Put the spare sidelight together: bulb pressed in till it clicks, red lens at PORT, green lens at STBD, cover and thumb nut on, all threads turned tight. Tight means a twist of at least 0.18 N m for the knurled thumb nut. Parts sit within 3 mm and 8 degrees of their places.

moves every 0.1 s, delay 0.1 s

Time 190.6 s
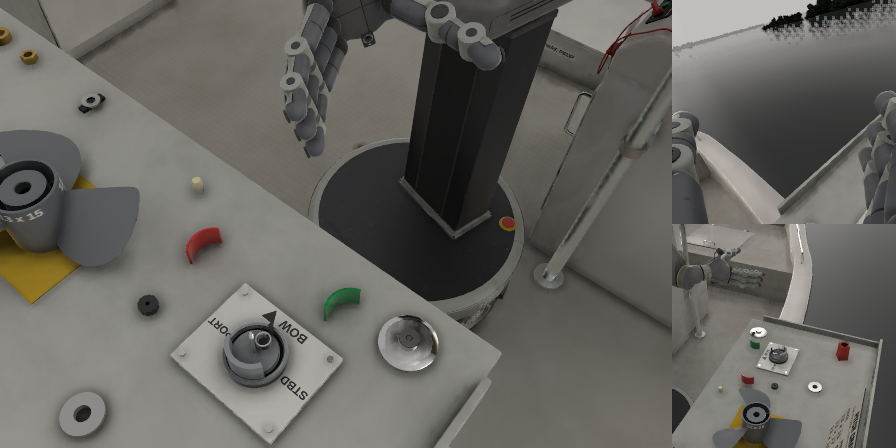C555 R511600363526507404407529477152t500408676i530590678m500590678r470590678e528516477

hold
Ri500503499r500503499
Ri500513494r500513494
Ri500520490r500520490
Ri500528482r500528482
Ri500522485r500522485
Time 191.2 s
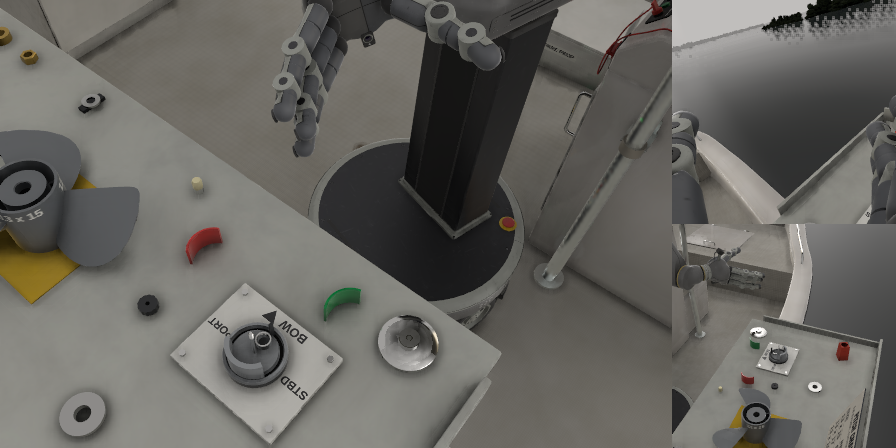C555 R511601363526507404407529477152t500408676i530605672m500590678r470605672e528516477

Ri500515489r500515489
Ri500508494r500508494
hold
Rt500501500m500499500
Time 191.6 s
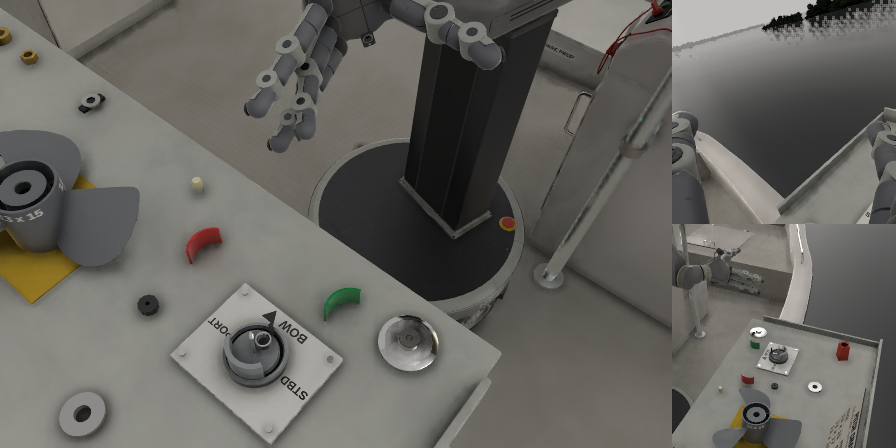C555 R511600363526507404407529477152t500407676i530624657m500590678r470624657e528516477

R495505502t500509500m500491500
R487512506501500500500t500512500m500488500
R475521508506502501500t500511500m500489500
R465528509513504502500t500509499m500490499
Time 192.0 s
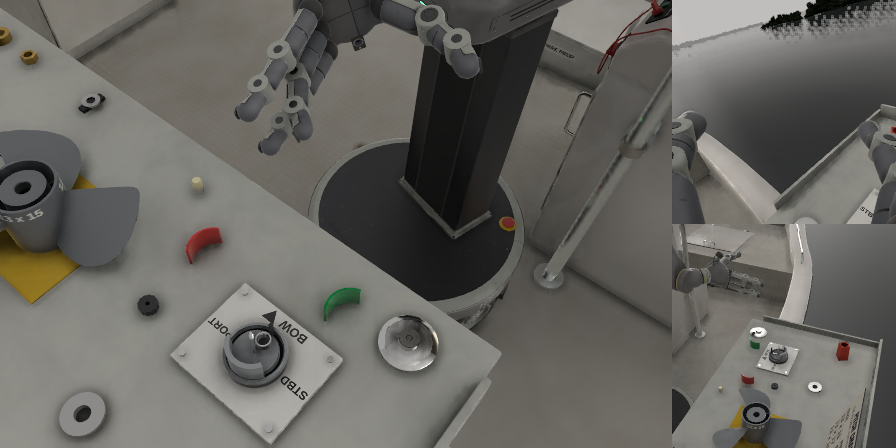C555 R507604364526509404407530478140t500416677i530624658m500580679r470624658e525517476

R463530510520506504500t500508499m500489499
R466528511527508507500t500507500m500489500e518495514
R469524512529509508500t500507500m500488500e524493516
R472521512527510509500t500507500m500488500e520495514
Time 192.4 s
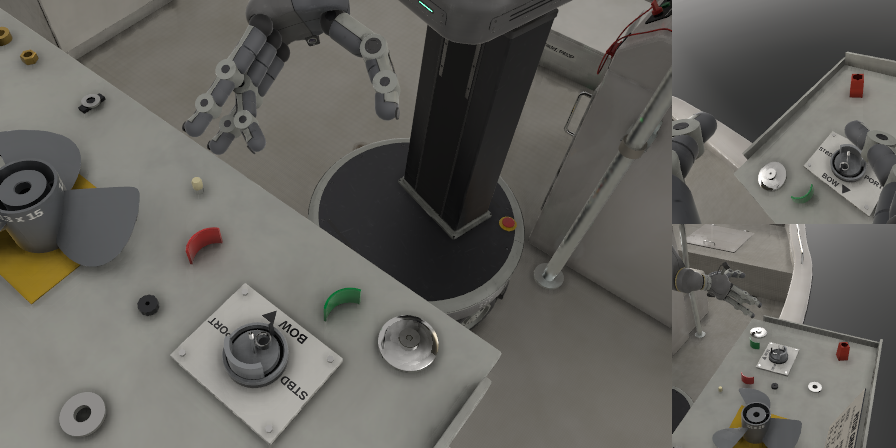C555 R491618369515541410404527496119t500425676i530624658m500568678r470624658e526516477

R472521513525511510500t500508500m500488500
R473521514522511509500t500508500m500488500
R474522515520511508500t500508500m500488500
R473525517517511507500t500509500m500488500
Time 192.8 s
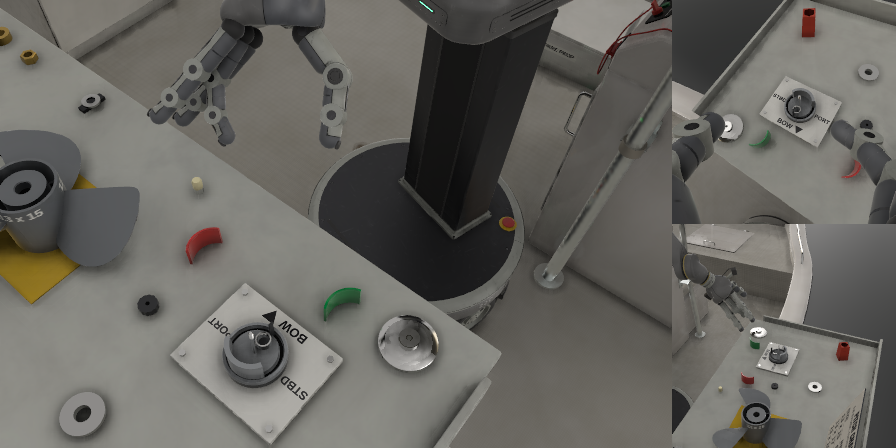C555 R479628375496570429402512518097t500433676i530624658m500553678r470624658e531515481

R468531521513511505500t500509500m500488500
R466536527509510502500t500510500m500488500
R468536530504509499500t500510500m500488500
R470535531500508498500t500510500m500488500e480508481
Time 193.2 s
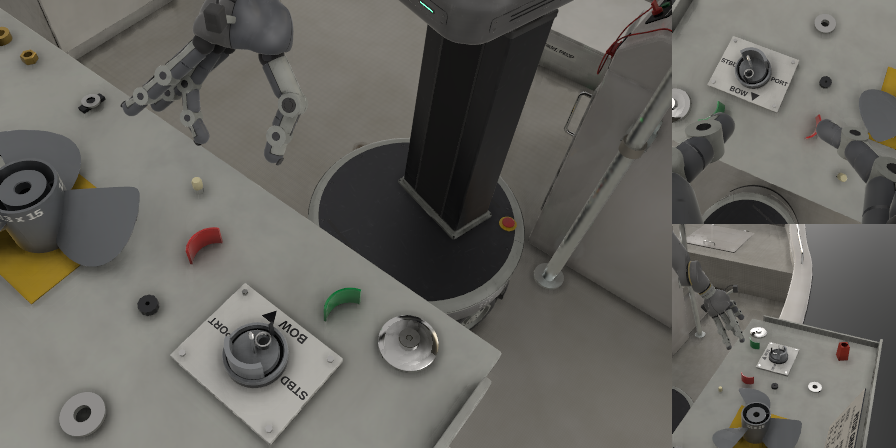C555 R464643386482580443406503534073t500443676i530624658m500539678r470624658e528517475

R471537533499508497500t500511500m500489500e477510479
R471539535499509497500t500511500m500495500e473512479
R473540537502510499500t500512500m500496500e474513479
R476541538505511502500t500512500e478515476
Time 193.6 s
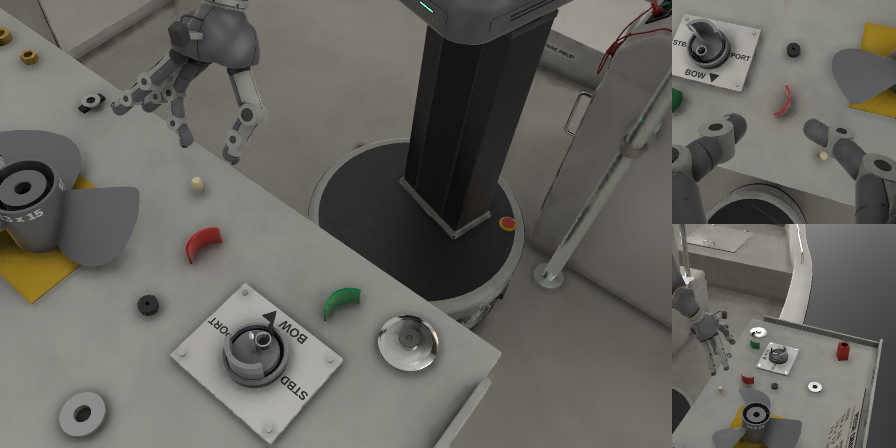C555 R451660401479581445412508546051t500454676i530624658m500529678r470624658e517521466

R481542534506509503500t500513500
R486542529505507503500t500505500
R491536519504504502500t500506498i500499500m500490497r500499500
R497526509t500504499i500501499m500499500r500501499
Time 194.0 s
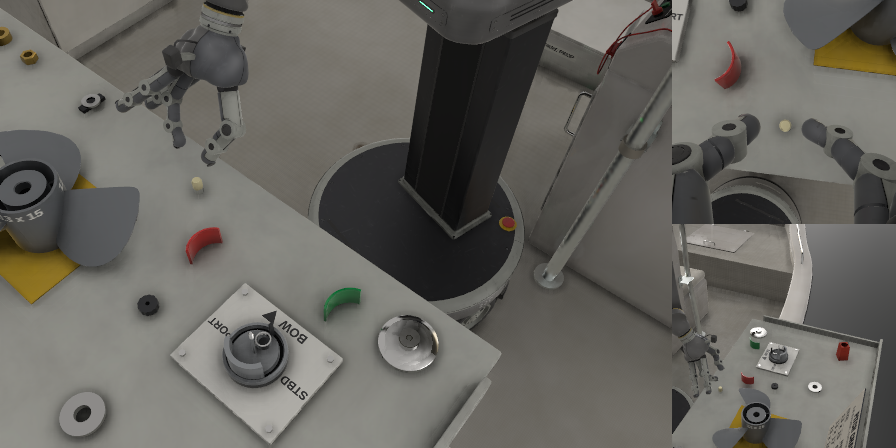C555 R443678415470584454418501557038t500466676i530624658m500527678r470624658e507530454

R500514502500501501500t500506498i500501499m500494498r500501499
Rt500512497i500499500m500487496r500499500
R501500500t500500501i500503497m500503501r500503497
Rt500500501i500505496m500507502r500505496
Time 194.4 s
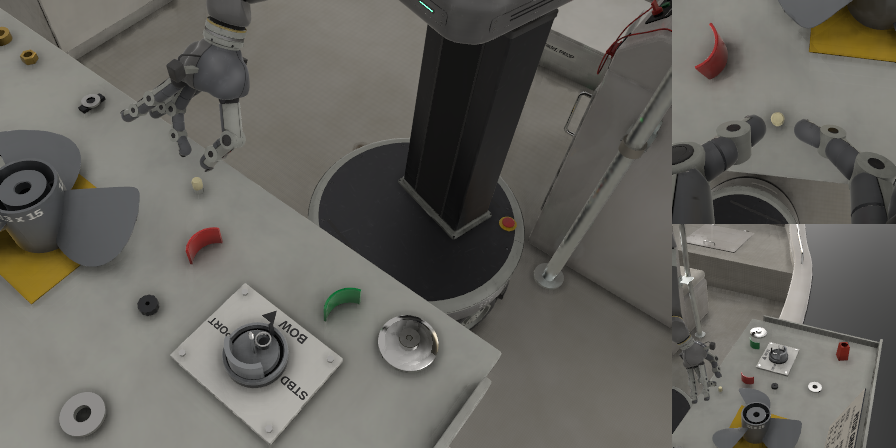C555 R442683416469584455418500557020t500473674i530619662m500516675r470619662e504535447

Ri500505496r500505496
Ri500505496r500505496
R500503498
R498510494
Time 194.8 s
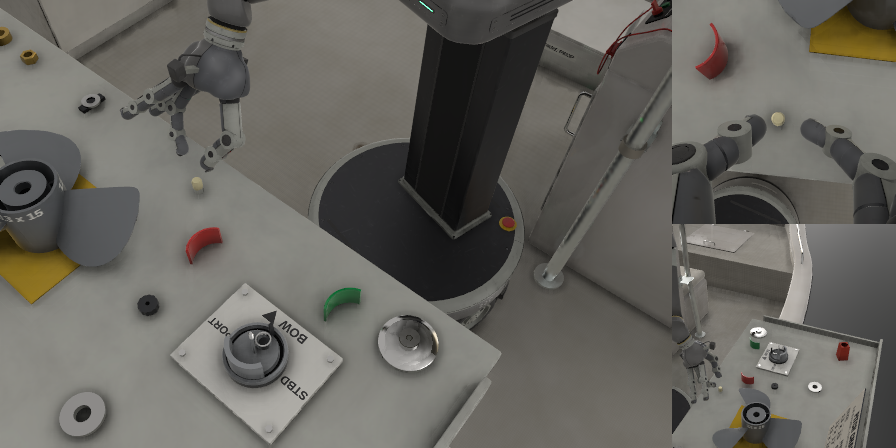C555 R443683416469584455418500557031t500471676i530624658m500526678r470624658e504535447

R497517491
R498519492i500502498r500502498
R499518496i500502498m500499500r500502498
R499517499t500505499i500500499m500491498r500500499
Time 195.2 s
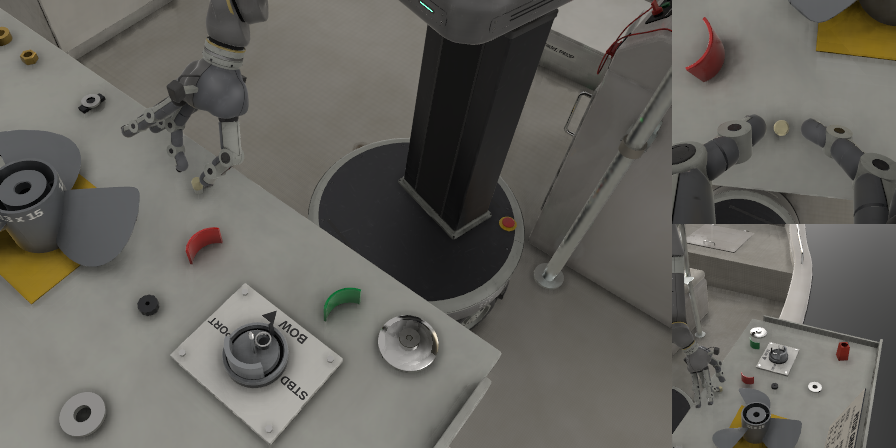C555 R442691413469584455418500557032t500471676i530623659m500526678r470623659e502540441

R499513500t500502500i500502498m500498500r500502498
R500506500t500505499i500502498m500492498r500502498
Rt500514496i500501499m500481493r500501499
Rt500501500i500504496m500498500r500504496
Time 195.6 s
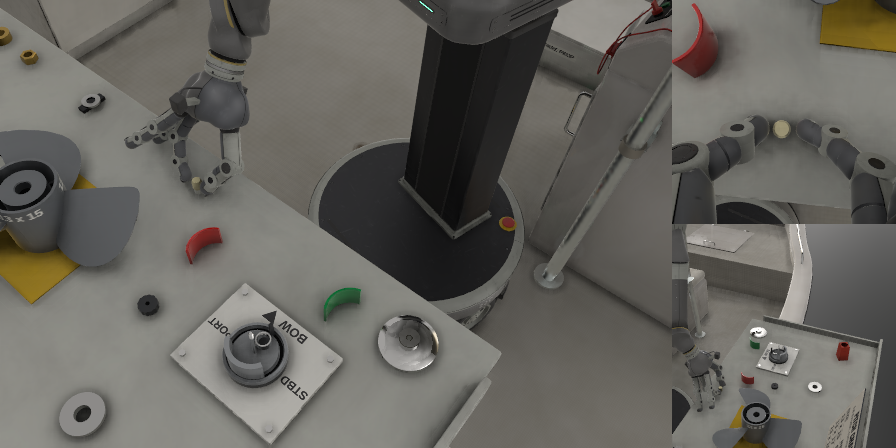C555 R441695413469584455418500557022t500475675i530620661m500520677r470620661e499545436

Rt500499501i500505496m500506502r500505496
Rt500496502i500505496m500510504r500505496
Rt500500501m500499500
R500501500t500505498i500498502m500490497r500498502
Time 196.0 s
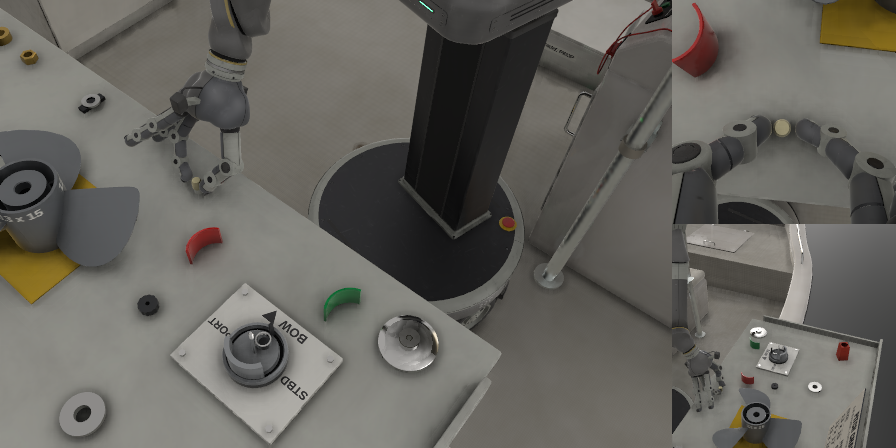C555 R442695413469584455418500557023t500476675i530623658m500522678r470623658e499545436

Rt500503500i500501499m500497500r500501499
Rt500504500i500502498m500498501r500502498
Rt500500501m500501501
Rt500503499i500499501m500494498r500499501
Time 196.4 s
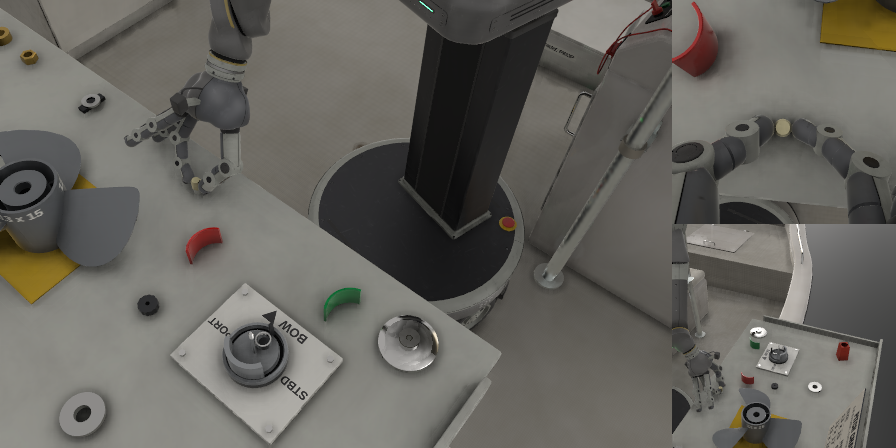C555 R442695413469584455418500557015t500479675i530624658m500517678r470624658e499546436

Rt500506497i500493506m500489495r500493506
Rt500507497m500489495
Rt500508497i500492506m500488496r500492506
R500494500i500492506r500492506
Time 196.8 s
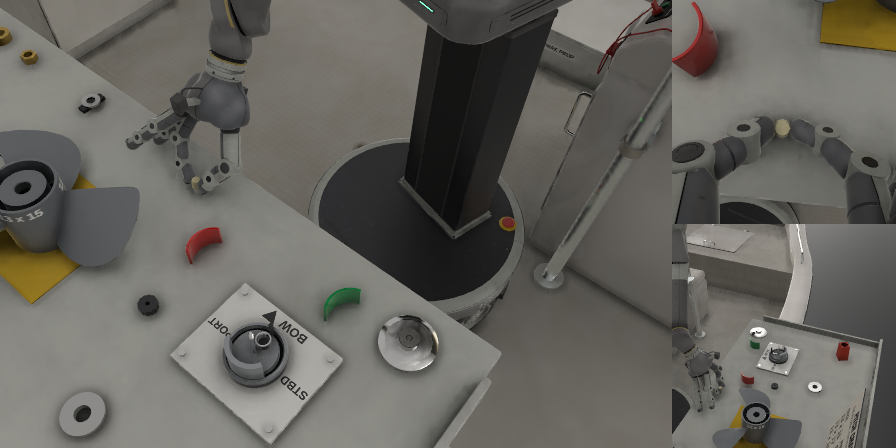C555 R442695413469584455418500557012t500480675i530618663m500515676r470618663e499546436

R500484500i500492506r500492506
R503474494501499500500i500492505r500492505
R508467483501498500500t500508498i500492505r500492505
R514466472501498500500
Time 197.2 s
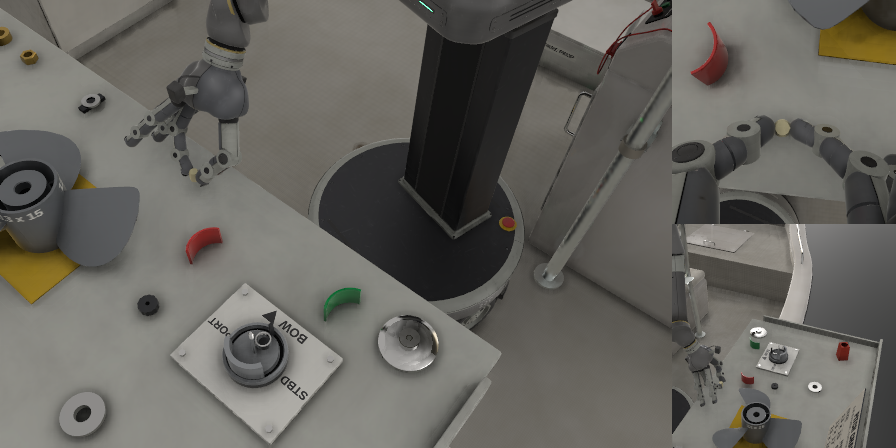C555 R443685409469584455417500556012t500480675i530607670m500515677r470607670e505537443

R518471464501498500500i500492504r500492504
R520476459501497500500e519485512
R520480457500496500500e515490509
R521483457500497500500t500508497i500494503r500494503e512494504
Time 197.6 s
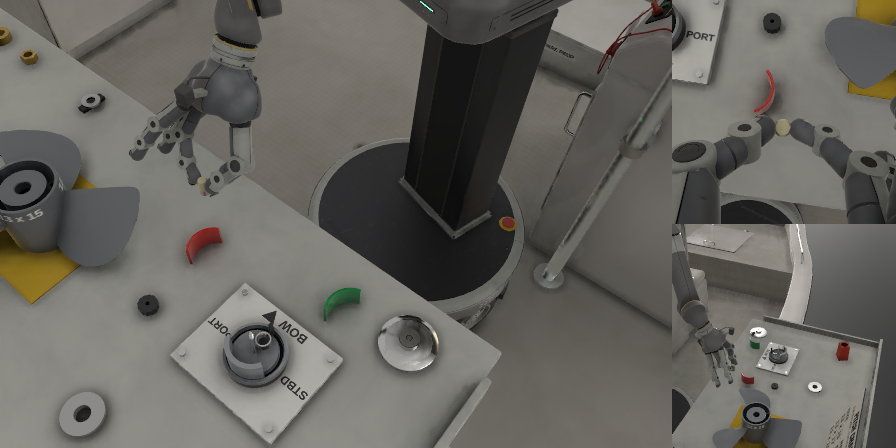C555 R452674392471584455415499553012t500480675i530600674m500515677r470600674e515530448

R522486456500497500500e508496502
R522487456499496500500e504498500
R521489456499496500500
R521490455499496500500
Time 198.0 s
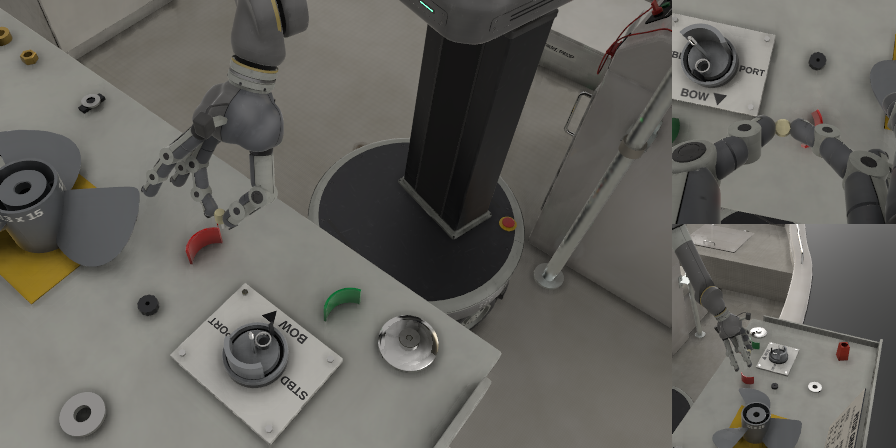C555 R462668373473584453412499548012t500480675i530596676m500515677r470596676e517529448

R522492454499496499500
R522496454499496499500
R520501455499497500500
R518511460499497500500
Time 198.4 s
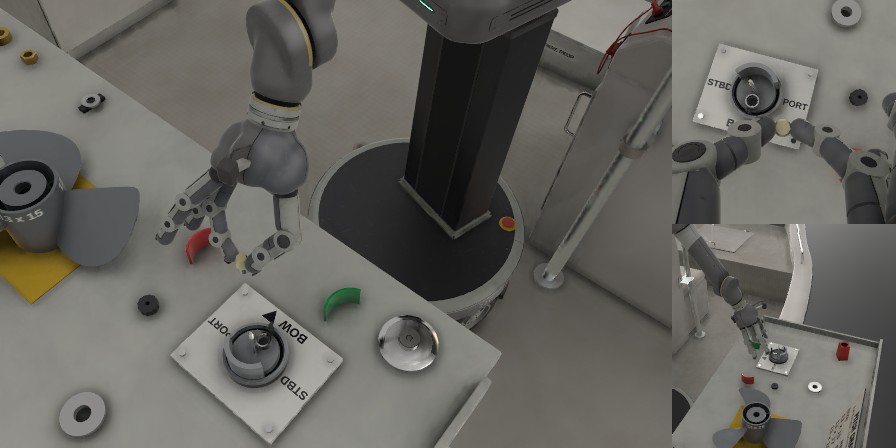C555 R470666355476584451410500544012t500480675i530596676m500515677r470596676e513531447

R513525469
R505530481
R501524491
R499513498
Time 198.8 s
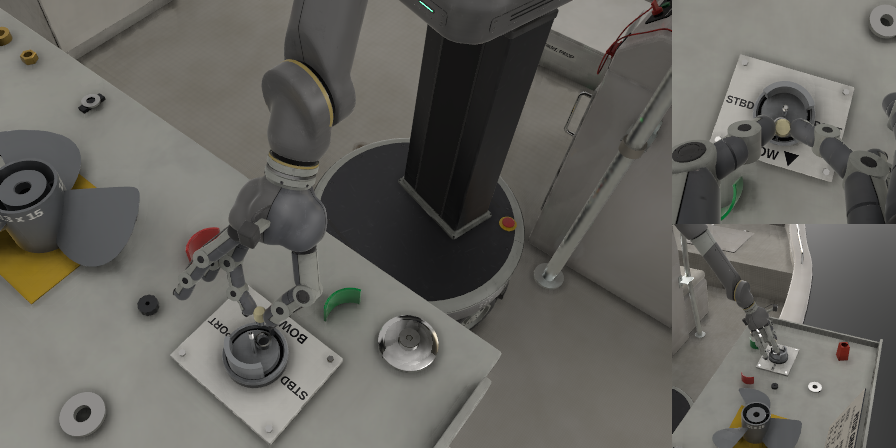C555 R475677343477584451409500542012t500480675i530595676m500515677r470595676e517540433

hold
R499501501
hold
hold
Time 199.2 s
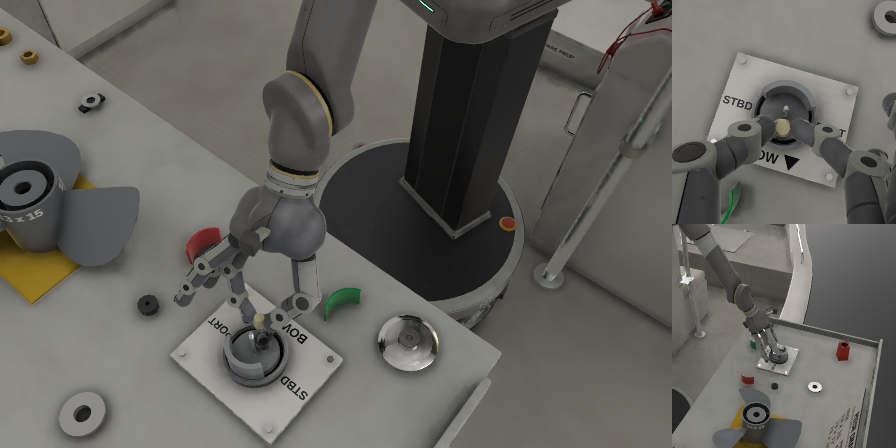C555 R475679343477584450409500542012t500480675i530595676m500515677r470595676e522542428

R500500500
R500502499e496502500
R500504498e498504498
R499505498e503504495
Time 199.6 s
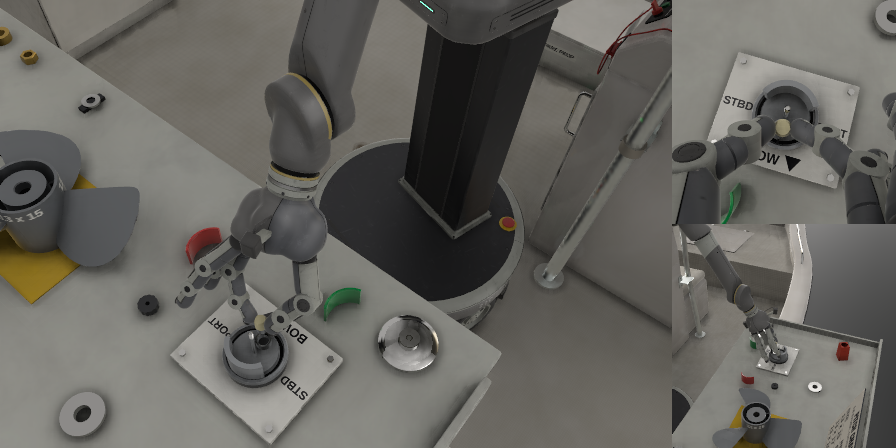C555 R475680342477584450409500542012t500480675i530595676m500515677r470595676e522543428

R501505499e505504494
R500506500
R499506500
R500505500
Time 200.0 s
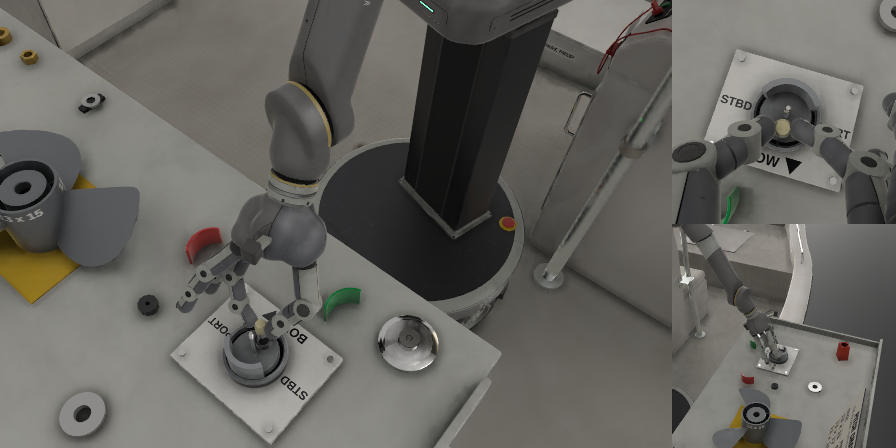C555 R475683342477584450409500542012t500480675i530595676m500515677r470595676e523545426

R500505500
R500505500
R501505500
R500505500
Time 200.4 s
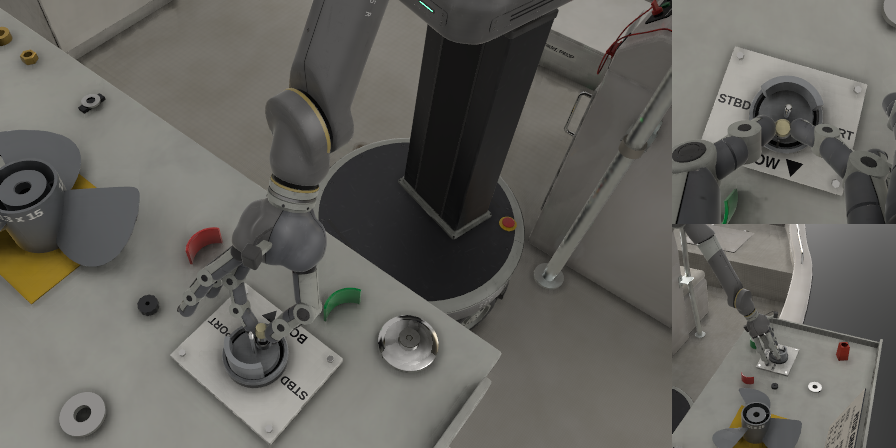C555 R475685342477584450409500542012t500480675i530595676m500515677r470595676e524547424

R499505501
R500506500
R501506500
R500505500
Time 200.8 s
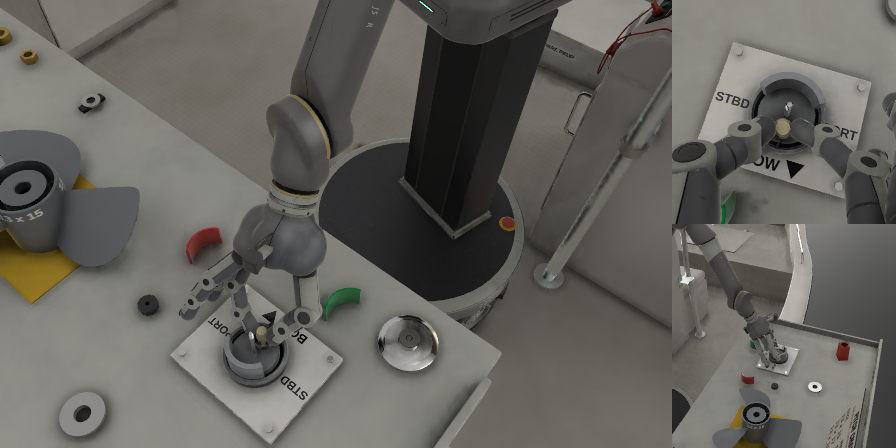C555 R475687342477584450409500542012t500480675i530595676m500515677r470595676e526548422

R500505501
R500505501
R500505500
hold
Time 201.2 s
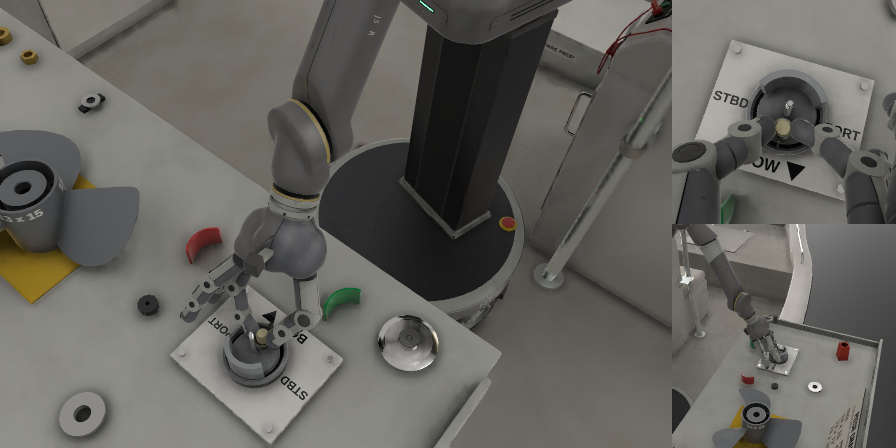C555 R475689342477583450409500542011t500481675i530595676m500515677r470595676e527550420

R500501501
R500499501
R500498501
hold
hold
